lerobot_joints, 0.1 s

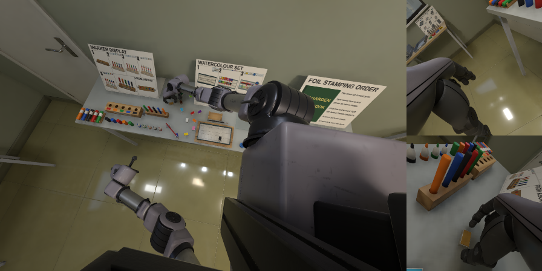R joints 19 32 50 56 -44 -43, 503 -541 30, 0 0 -100, 99 16 0, 25, tips 15 18 125, 23 74 126, 5 43 74, -11 40 66, -27 38 59. L joints 34 -17 40 154 40 -160, 622 -23 60, 0 0 -100, -100 0 0, 96, tips 15 12 123, 26 -105 124, 5 -106 125, -16 -106 122, -40 -102 103. Torso joints 653. Base. Camera 170 -51 887, 6 -31 -95, -98 -19 0
{"right_j1.pos": 18.6, "right_j2.pos": 31.8, "right_j3.pos": 50.4, "right_j4.pos": 56.3, "right_j5.pos": -44.1, "right_j6.pos": -43.2, "right_grip.pos": 26, "right_thumb_x.pos": 14.8, "right_thumb_y.pos": 18.5, "right_thumb_z.pos": 124.9, "right_index_x.pos": 22.9, "right_index_y.pos": 74.2, "right_index_z.pos": 125.7, "right_middle_x.pos": 5.0, "right_middle_y.pos": 43.4, "right_middle_z.pos": 74.1, "right_ring_x.pos": -11.3, "right_ring_y.pos": 40.0, "right_ring_z.pos": 65.9, "right_little_x.pos": -27.1, "right_little_y.pos": 38.0, "right_little_z.pos": 59.3, "left_j1.pos": 34.5, "left_j2.pos": -16.7, "left_j3.pos": 39.9, "left_j4.pos": 153.6, "left_j5.pos": 40.4, "left_j6.pos": -160.1, "left_grip.pos": 100, "left_thumb_x.pos": 15.0, "left_thumb_y.pos": 12.0, "left_thumb_z.pos": 123.1, "left_index_x.pos": 25.9, "left_index_y.pos": -105.4, "left_index_z.pos": 124.4, "left_middle_x.pos": 5.0, "left_middle_y.pos": -106.2, "left_middle_z.pos": 125.3, "left_ring_x.pos": -16.1, "left_ring_y.pos": -106.3, "left_ring_z.pos": 121.7, "left_little_x.pos": -39.7, "left_little_y.pos": -102.0, "left_little_z.pos": 103.2, "t1.pos": 653.1, "forward.pos": 0.0, "left.pos": 0.0, "turn_left.pos": 0.0}

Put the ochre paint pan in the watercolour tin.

{"right_j1.pos": 20.6, "right_j2.pos": 31.0, "right_j3.pos": 45.7, "right_j4.pos": 57.4, "right_j5.pos": -42.4, "right_j6.pos": -46.3, "right_grip.pos": 27, "right_thumb_x.pos": 14.7, "right_thumb_y.pos": 18.6, "right_thumb_z.pos": 124.9, "right_index_x.pos": 22.6, "right_index_y.pos": 74.3, "right_index_z.pos": 125.6, "right_middle_x.pos": 5.0, "right_middle_y.pos": 43.3, "right_middle_z.pos": 74.1, "right_ring_x.pos": -11.4, "right_ring_y.pos": 40.0, "right_ring_z.pos": 66.0, "right_little_x.pos": -27.3, "right_little_y.pos": 38.1, "right_little_z.pos": 58.7, "left_j1.pos": 34.4, "left_j2.pos": -16.7, "left_j3.pos": 40.0, "left_j4.pos": 153.7, "left_j5.pos": 40.4, "left_j6.pos": -160.1, "left_grip.pos": 100, "left_thumb_x.pos": 15.0, "left_thumb_y.pos": 11.9, "left_thumb_z.pos": 123.1, "left_index_x.pos": 25.9, "left_index_y.pos": -105.4, "left_index_z.pos": 124.4, "left_middle_x.pos": 5.0, "left_middle_y.pos": -106.2, "left_middle_z.pos": 125.3, "left_ring_x.pos": -16.1, "left_ring_y.pos": -106.3, "left_ring_z.pos": 121.7, "left_little_x.pos": -39.7, "left_little_y.pos": -102.0, "left_little_z.pos": 103.2, "t1.pos": 653.1, "forward.pos": 0.0, "left.pos": 0.1, "turn_left.pos": 0.0}
